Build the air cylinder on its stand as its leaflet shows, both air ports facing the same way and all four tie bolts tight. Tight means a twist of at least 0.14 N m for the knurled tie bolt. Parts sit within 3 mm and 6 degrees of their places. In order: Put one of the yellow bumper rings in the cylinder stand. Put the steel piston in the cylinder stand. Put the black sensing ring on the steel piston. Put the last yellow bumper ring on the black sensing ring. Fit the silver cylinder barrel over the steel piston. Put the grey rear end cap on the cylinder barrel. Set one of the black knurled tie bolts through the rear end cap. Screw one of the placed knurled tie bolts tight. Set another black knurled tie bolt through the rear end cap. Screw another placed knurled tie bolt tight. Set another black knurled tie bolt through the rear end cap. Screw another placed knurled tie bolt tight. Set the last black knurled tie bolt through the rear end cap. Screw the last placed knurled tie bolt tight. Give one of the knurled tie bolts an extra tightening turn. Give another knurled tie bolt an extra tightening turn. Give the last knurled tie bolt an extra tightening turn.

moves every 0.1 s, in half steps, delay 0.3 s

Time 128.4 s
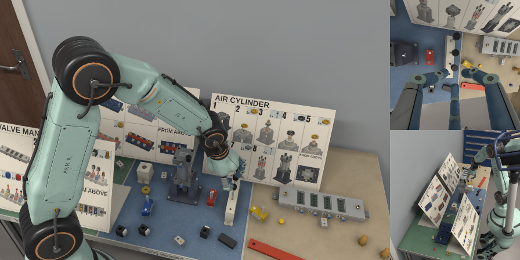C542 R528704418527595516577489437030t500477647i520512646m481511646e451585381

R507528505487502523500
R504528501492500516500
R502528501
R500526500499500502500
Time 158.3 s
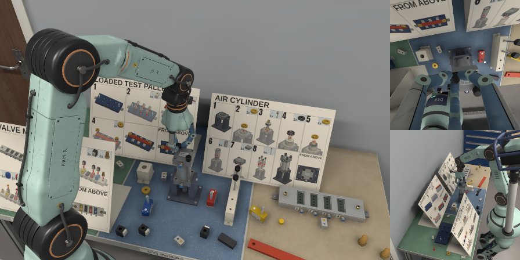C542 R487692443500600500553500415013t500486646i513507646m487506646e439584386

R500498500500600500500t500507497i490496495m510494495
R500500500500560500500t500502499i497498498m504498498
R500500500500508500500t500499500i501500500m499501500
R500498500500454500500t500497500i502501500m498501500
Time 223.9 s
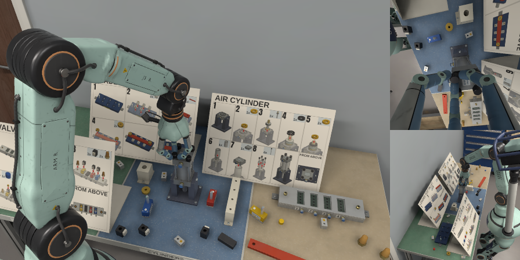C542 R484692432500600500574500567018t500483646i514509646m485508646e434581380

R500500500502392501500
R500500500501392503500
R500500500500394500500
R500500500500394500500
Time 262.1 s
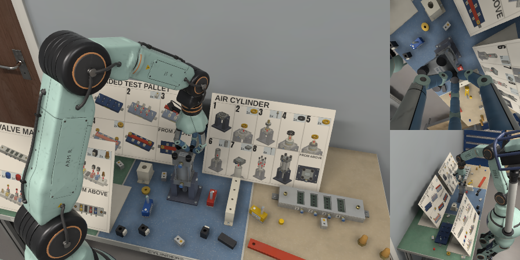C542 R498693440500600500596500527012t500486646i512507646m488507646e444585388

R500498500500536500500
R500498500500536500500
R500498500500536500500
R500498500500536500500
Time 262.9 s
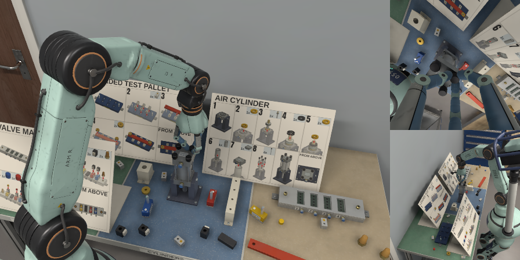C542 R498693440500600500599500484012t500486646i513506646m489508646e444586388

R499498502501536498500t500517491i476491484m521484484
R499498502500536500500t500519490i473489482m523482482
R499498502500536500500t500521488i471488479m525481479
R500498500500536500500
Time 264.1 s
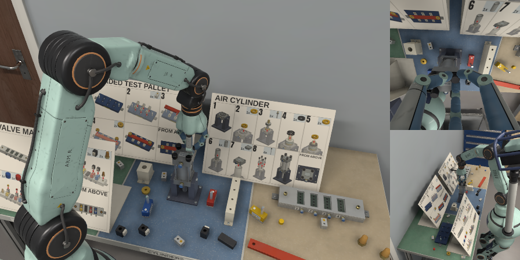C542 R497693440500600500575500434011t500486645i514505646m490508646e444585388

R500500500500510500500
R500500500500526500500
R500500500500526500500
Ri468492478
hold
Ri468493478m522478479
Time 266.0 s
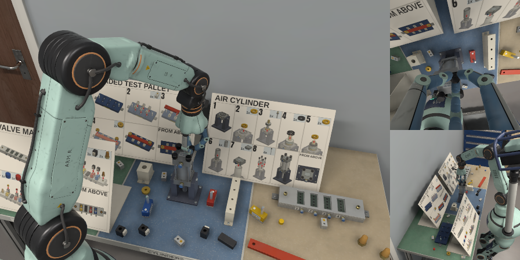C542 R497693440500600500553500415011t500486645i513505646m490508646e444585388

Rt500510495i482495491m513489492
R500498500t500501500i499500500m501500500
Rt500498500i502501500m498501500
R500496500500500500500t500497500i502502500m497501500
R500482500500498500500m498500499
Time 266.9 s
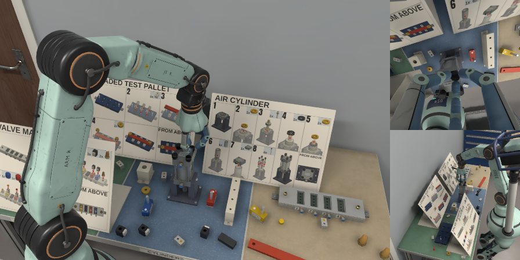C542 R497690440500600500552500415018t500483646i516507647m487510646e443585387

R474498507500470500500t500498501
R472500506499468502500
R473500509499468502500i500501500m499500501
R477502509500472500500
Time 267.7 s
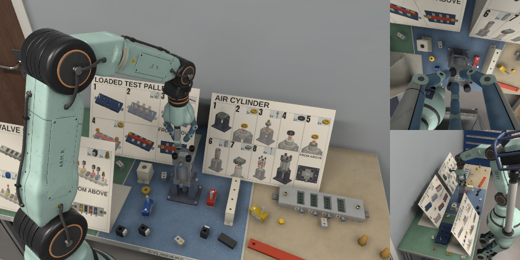C542 R488687443500600500582500443022t500481647i516509647m483510647e438583385

R500500500502396501500
R500500500502394501500
R500500500500394500500
R500500500499396502500
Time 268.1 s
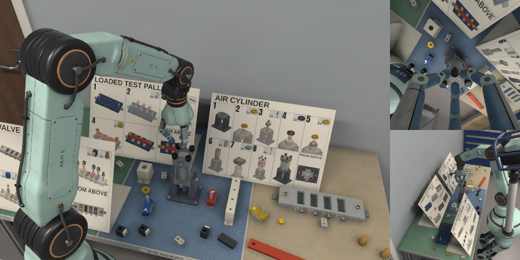C542 R487687443500600500600500505022t500481647i516509647m483510647e438583385

R500500500499396502500
R500500500500396500500
R500500500500394500500
R500500500500394500500
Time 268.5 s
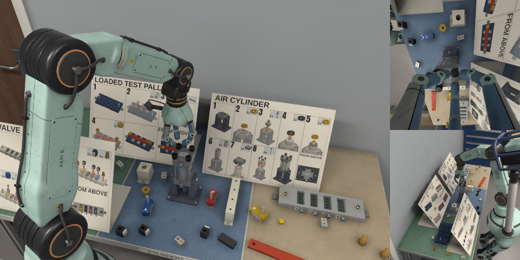C542 R487687443500600500566500575022t500481647i516510647m483510647e437583385

R500500500499402502500
R500500500499440502500
R500500500500480500500
hold
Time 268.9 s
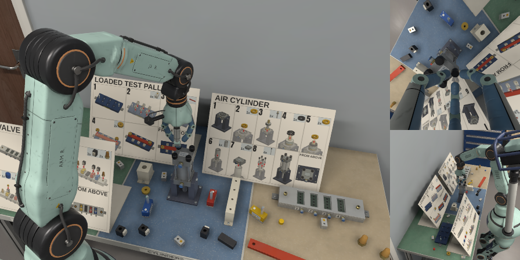C542 R487687443500600500493500600022t500481647i516510647m483510647e437583385

R500500500500500500500
hold
R500502500
R500512500
R500522500
R500522500
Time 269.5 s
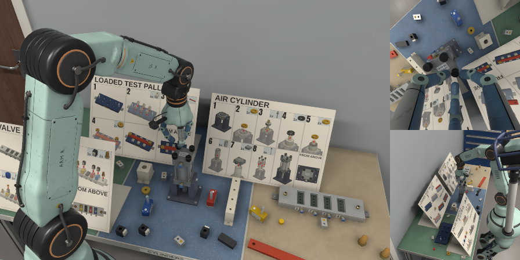C542 R487687443500600500475500597022t500481647i516510647m483510647e438583385

R500518500
R500510500
R500504500
hold
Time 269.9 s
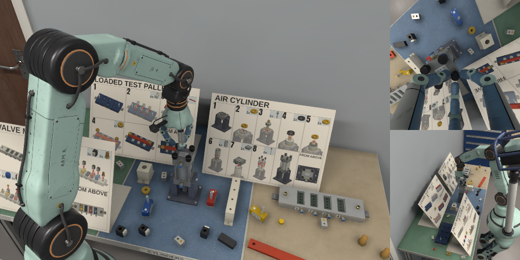C542 R487691443500600500475500597022t500481647i516510647m483510647e439583386

Rt500505500i496497500m505497500
hold
Rt500505500i496497500m505497500
Rt500501500i499500500
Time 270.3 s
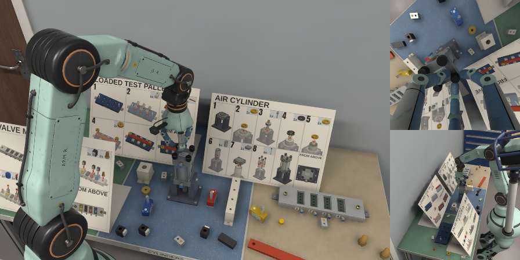C542 R487692443500600500475500597022t500481647i516509647m483510647e439584387

Rt500509495i488493493m512493493
Rt500517490i478487485m522487484
Rt500520488i475485482m525485481
Rt500516491i479488486m520488486
R500498500500508500500i480488487
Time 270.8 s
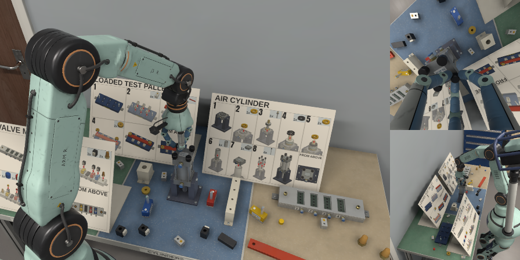C542 R487692443500600500475500597012t500486646i513507646m488507647e439584387

R500498500500522500500
R500498500500534500500
R500498500500538500500
R498498499500536500500i478490486
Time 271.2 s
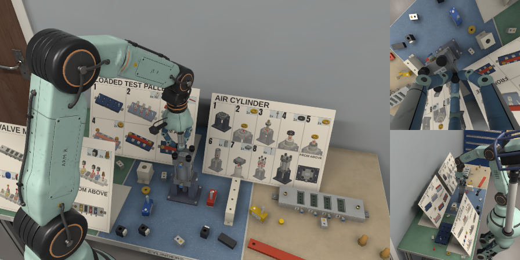C542 R487693443500600500480500598012t500486646i513507646m488507646e439584387

R498498499500536500500
R497498501500536500500t500518490i474490483m521484484
R497498501501538498500t500521488i471489480m524482481
R497498501501538498500t500522487i470488479m525481480
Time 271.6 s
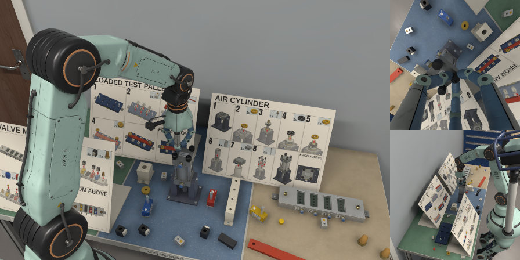C542 R487693443500600500507500600012t500486646i514505646m490508646e439584387

R497498501500536500500
R499498502500530500500i469489479
R499498502500522500500m524481480
R497498501500516500500
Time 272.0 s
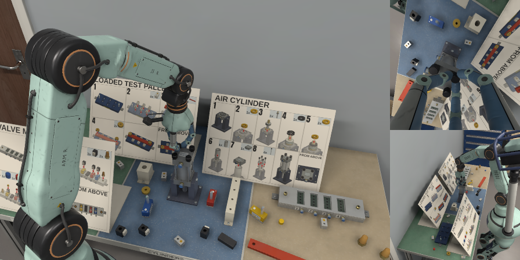C542 R487693443500600500534500594011t500487646i514505646m490508646e439584386

R497498501500514500500
R500500500500498500500i468491479m522480480
hold
hold
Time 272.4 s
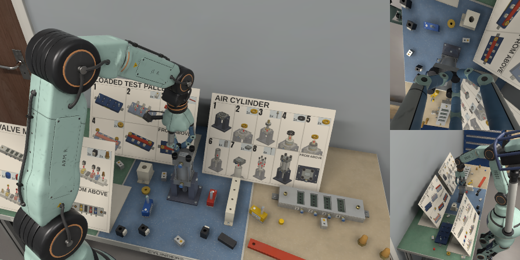C542 R487693443500600500549500587011t500487646i515504646m491508646e439584387

hold
Rt501521487i467492479m522479480
R499500502500502500500
R499500502500516500500
R500500500500528500500
R500500500500520500500t501521487i467493478m521478480
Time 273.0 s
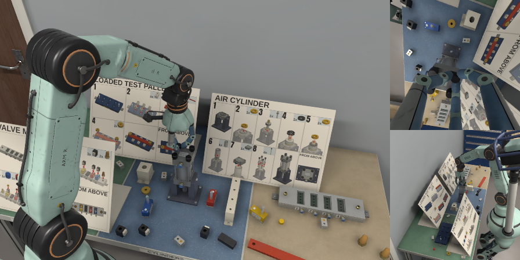C542 R487693443500600500547500588011t500487646i514505646m490508646e439584387

hold
Rt501521487i466494478m521477480
Rt501521487
R499500502500504500500t501521487
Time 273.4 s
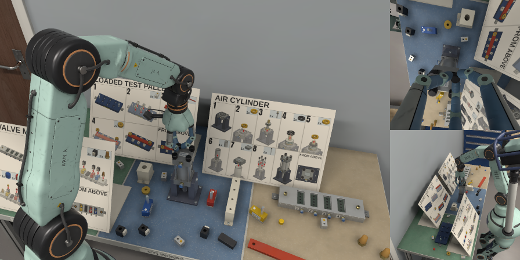C542 R487693443500600500558500582011t500487646i514505646m490508646e439584387

R499500502500514500500t501521487
R500500500501520498500t501521487i466494478m521477480
R500500500501514498500t502521487
Rt502521487i465495478
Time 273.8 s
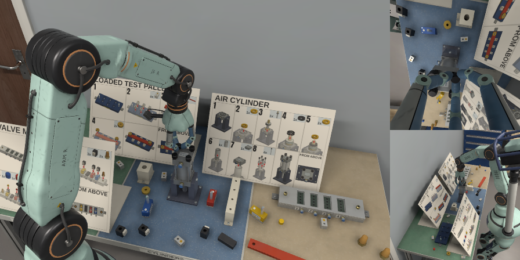C542 R487693443500600500560500580011t500487646i514505646m490508646e439584387

Rt502521488m521476480
Rt502521488
R501500503500504500500t502521488m520476480
R501500503500512500500t502521488i465495478
R500500500500518500500t502521487
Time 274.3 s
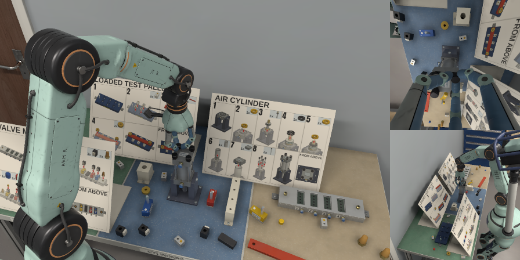C542 R487693443500600500565500576011t500487646i514505646m490508646e439584386

R500500500500514500500t502521487m520476480
Rt502521487
Rt502521487
Rt502521487i465496477m520475479
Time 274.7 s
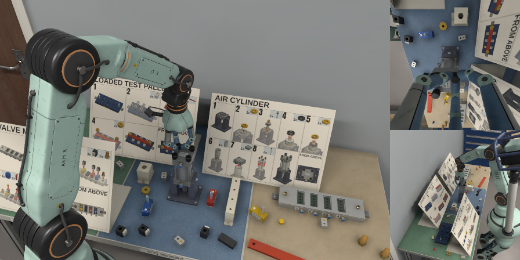C542 R487693443500600500570500571011t500487646i514506646m490508646e439584386

Rt502516491i472493483m519483485
Rt500506497i490498496m506493496
Rt500499500i501500500m499500500
Rt500497500i502502500m497501500
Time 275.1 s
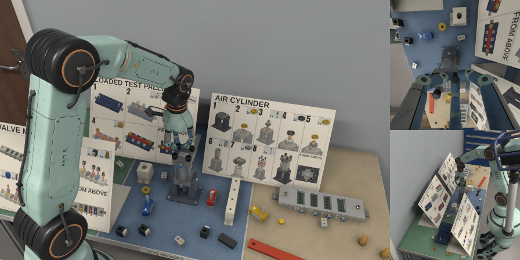C542 R487693443500600500572500570011t500487646i514506646m490508646e439584386

R499496502t500497500i502503500m497501500
R500482500498498499500
R501468498500496500500
R497472490500486500500m498501500
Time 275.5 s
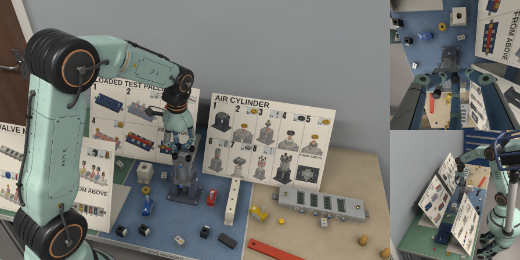C542 R487692443500600500572500569017t500484646i516506646m488509647e439584386

R495486481500476500500t500499500i500501500m497500500
R494494476500472500500
R493496474499470502500t500499500i500501500
R491498473499468502500i500501500
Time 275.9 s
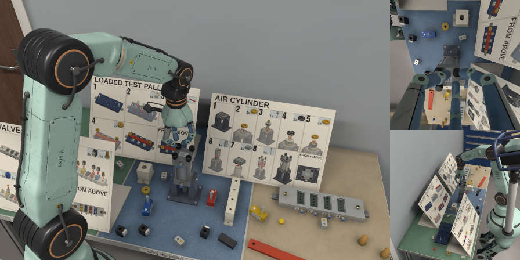C542 R487687441500600500566500575020t500483646i517508647m486510646e437582384

R491502473500468500500
R494504476500472500500t500499500
R496504483500476500500
R497504490498482499500
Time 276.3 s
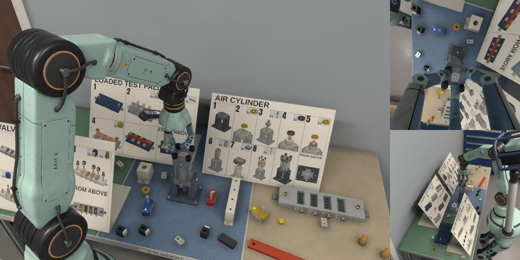C542 R485687435500600500547500588022t500482646i517509647m484510647e434581380

R499502497498488499500
R500500500500494500500
hold
hold
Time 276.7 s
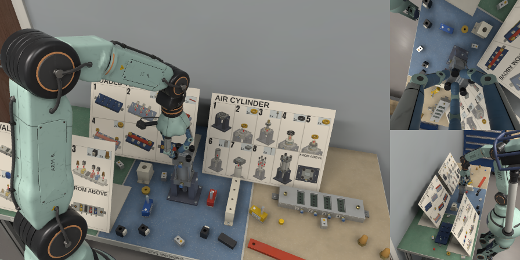C542 R484687432500600500531500595022t500481646i517509647m484510647e433580378

R499510502
R499522502
R500524500
R501518498
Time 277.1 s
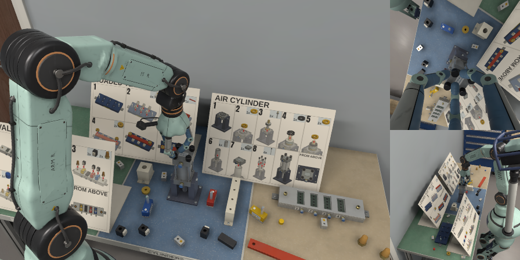C542 R484687432500600500530500595022t500481646i517509647m484510647e433580378

R500510500
R498504499
hold
Rt500504500i496498500m504497500
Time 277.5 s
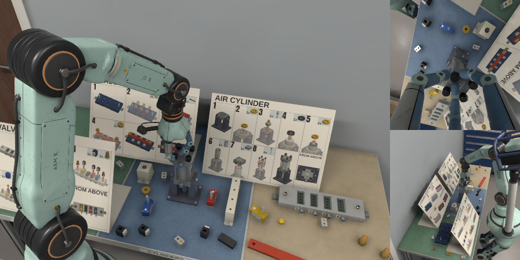C542 R484692432500600500531500595022t500481646i517509647m484510647e434581380

hold
Ri495498500m504497500
Rt500504501i495498500m500500499
Rt500499500i499500499m502499499
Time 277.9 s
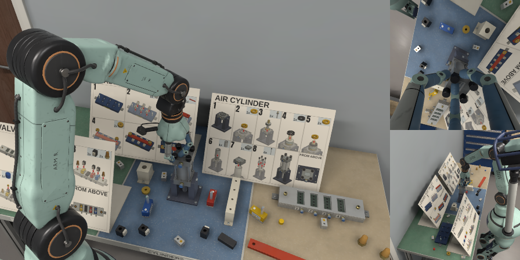C542 R484692432500600500531500595019t500483646i516508647m485509647e434581380

Rt500508496i489494493m513493493
Rt500515491i481489487m522488487
Ri480488487m522488486
R500498500500502500500i481489488
R500498500500514500500m520489487
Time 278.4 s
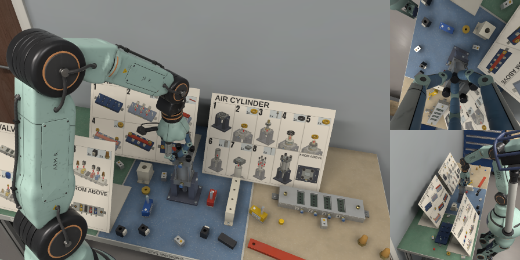C542 R484692432500600500531500595013t500485646i512507646m487507646e434581380

R500498500500528500500i481490488
R500498500500536500500
R500498500500538500500
R500498500500538500500
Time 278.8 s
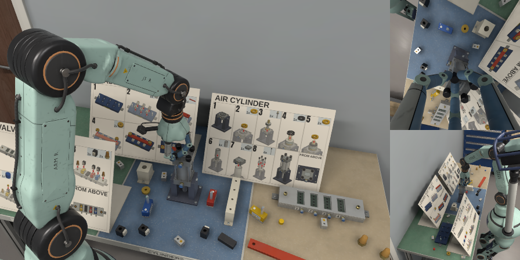C542 R484692432500600500538500593012t500486645i513506646m488507646e435581380

R500498500500536500500i479492488m518487488
R500498500500536500500
R500498500500536500500t500516492i477492487m519486487
R499498502500536500500t500518490i475490484m521484484
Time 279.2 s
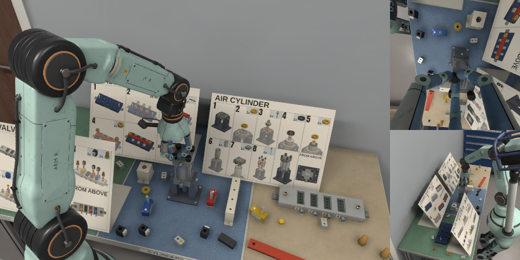C542 R484692432500600500562500578012t500486646i513505646m489508646e435581380

R499498502500536500500t500520488i472489481m524483481
R499498502500526500500t500521487i471489480m525482480
R499498502500516500500
R499498502500514500500m523481481
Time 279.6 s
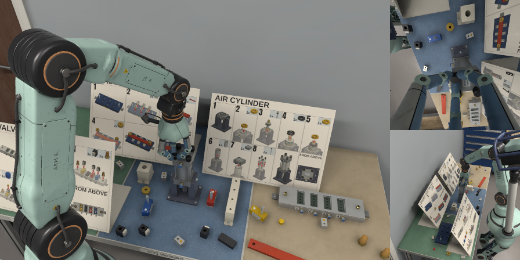C542 R484692432500600500581500559012t500486646i513505646m489508646e435581380

R499498502500512500500
R500498500500512500500i470491480m523479480
R500498500500512500500
R499498502500512500500
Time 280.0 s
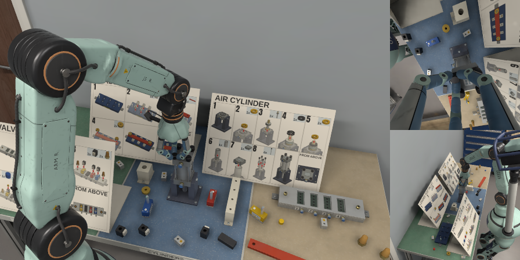C542 R484692432500600500588500547011t500486645i513504646m490509646e435581380

R499498502500512500500
R500498500500512500500i470492480m522478480
R500498500500514500500
R500498500500514500500i469493480m521477480
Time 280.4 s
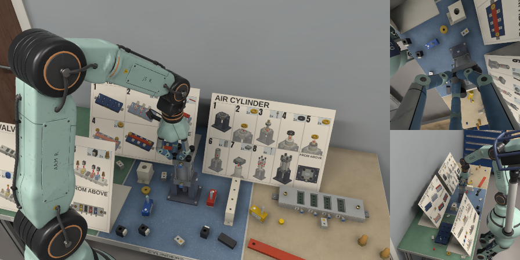C542 R484692432500600500592500539011t500486645i513504646m490509646e435581380

R500500500500494500500
hold
hold
Rt501520488i469493480m521476480
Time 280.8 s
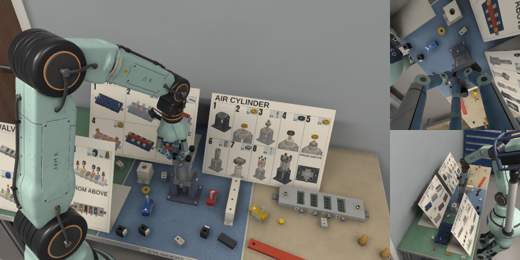C542 R484692432500600500595500532011t500486645i513504646m490509646e435581380

hold
R500500500500510500500
R500500500500524500500
R500500500500524500500
R500500500500514500500t501520488i469494480m520475480
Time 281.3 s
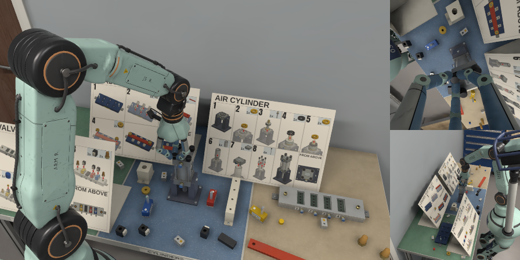C542 R484693432500600500594500535011t500486645i513505646m489508646e435581380

hold
hold
R500500500500510500500
R500500500500520500500t501521488i468495480m520474480
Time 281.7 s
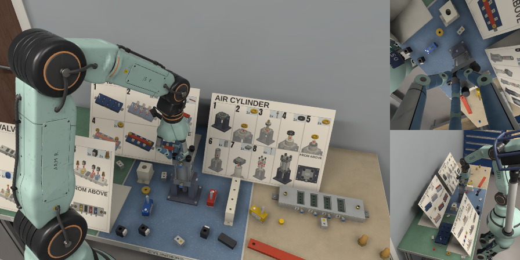C542 R484693432500600500597500523011t500486645i513504646m489508646e435581380

R500500500500516500500
hold
hold
Rt501516491i475493485m518480484
